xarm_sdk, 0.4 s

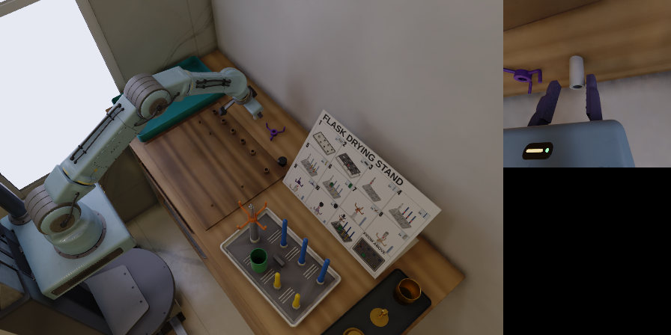R 783 57 48, 38 0 -93, 1 100 0, 42. Base. Camera 246 -743 1145, 29 45 -84, 80 -60 -5
arm.set_servo_cartesian([783.5, 56.9, 48.3, 179.8, 22.1, 179.6])
arm.set_gripper_position(493)
base.move(0.0, 0.0, 0.0)

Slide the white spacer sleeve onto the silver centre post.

arm.set_servo_cartesian([790.1, 52.6, 33.0, 179.8, 22.2, 179.6])
base.move(0.0, -0.1, 0.0)
